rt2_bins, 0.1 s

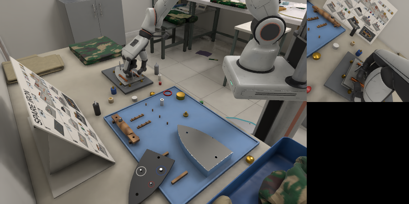R 642 18 30, 0 1 -100, 76 65 0, 2, tips 24 49 155, 25 83 156, 9 63 94, -14 59 83, -31 58 75. Base. Camera 475 902 551, 7 -79 -61, -100 -8 -2

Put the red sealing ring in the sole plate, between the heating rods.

0 128 128 136 128 128 128 252 128 128 128 128 128 128 128 127 131 128 127 129 128 128 129 128 128 128
